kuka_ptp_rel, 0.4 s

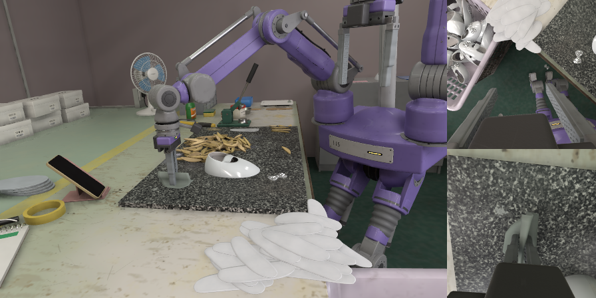R joints 2 51 111 0 82 43, 615 -195 14, 0 0 -100, -71 -71 0, 8. L joints 5 -8 90 1 82 -5, 359 210 290, 0 0 -100, 0 -100 0, 80. Torso joints 280. Camera 922 566 357, -51 -80 -31, -83 55 -6

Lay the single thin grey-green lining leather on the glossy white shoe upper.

R: PTP_REL {A1 0.04, A2 -0.52, A3 -0.70, A4 0.00, A5 -0.11, A6 0.21}
R: GRIP(5.6)
